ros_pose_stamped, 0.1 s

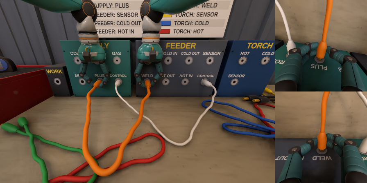R 597 -43 80, 6 0 -100, -6 100 0, 17, tips 0 -15 145, 12 20 146, -12 19 146. L 597 162 80, 10 1 -100, -14 99 0, 18, tips 0 20 144, 12 -14 145, -12 -17 146. Base. Head 0 23. Camera 200 0 211, 92 0 -39, 0 -100 0
right_pose: {position: {x: 0.5967, y: -0.0429, z: 0.0801}, orientation: {x: -0.028, y: 0.999, z: 0.000, w: 0.031}}
right_gripper: {position: 0.0174}
right_thumb: {thumb_x: 0.0000, thumb_y: -0.0151, thumb_z: 0.1446}
right_index: {index_x: 0.0115, index_y: 0.0201, index_z: 0.1455}
right_middle: {middle_x: -0.0115, middle_y: 0.0187, middle_z: 0.1457}
left_pose: {position: {x: 0.5965, y: 0.1621, z: 0.0797}, orientation: {x: -0.070, y: 0.996, z: 0.003, w: 0.048}}
left_gripper: {position: 0.0181}
left_thumb: {thumb_x: 0.0000, thumb_y: 0.0197, thumb_z: 0.1443}
left_index: {index_x: 0.0115, index_y: -0.0137, index_z: 0.1451}
left_middle: {middle_x: -0.0115, middle_y: -0.0174, middle_z: 0.1455}
base: {forward: 0.0000, left: 0.0000, turn_left: 0.000}
head: {pan: 0.001, tilt: 0.398}

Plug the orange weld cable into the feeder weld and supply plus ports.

right_pose: {position: {x: 0.6027, y: -0.0429, z: 0.0801}, orientation: {x: -0.029, y: 0.999, z: 0.000, w: 0.033}}
right_gripper: {position: 0.0027}
right_thumb: {thumb_x: 0.0000, thumb_y: 0.0139, thumb_z: 0.1277}
right_index: {index_x: 0.0115, index_y: -0.0020, index_z: 0.1356}
right_middle: {middle_x: -0.0115, middle_y: -0.0091, middle_z: 0.1328}
left_pose: {position: {x: 0.6025, y: 0.1621, z: 0.0797}, orientation: {x: -0.069, y: 0.997, z: 0.003, w: 0.048}}
left_gripper: {position: 0.0035}
left_thumb: {thumb_x: 0.0000, thumb_y: -0.0106, thumb_z: 0.1283}
left_index: {index_x: 0.0115, index_y: 0.0140, index_z: 0.1296}
left_middle: {middle_x: -0.0115, middle_y: 0.0006, middle_z: 0.1393}
base: {forward: 0.0002, left: 0.0000, turn_left: 0.000}
